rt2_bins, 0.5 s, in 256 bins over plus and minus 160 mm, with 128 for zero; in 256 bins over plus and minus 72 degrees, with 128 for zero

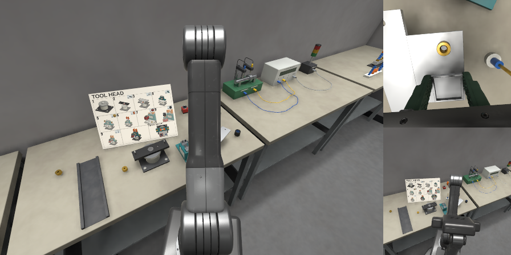R 599 22 99, 0 0 -100, 49 87 0, 46. Base. Camera -85 12 736, 72 10 -68, 14 -99 0

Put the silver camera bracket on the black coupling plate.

0 105 145 154 128 128 164 171 128 128 128
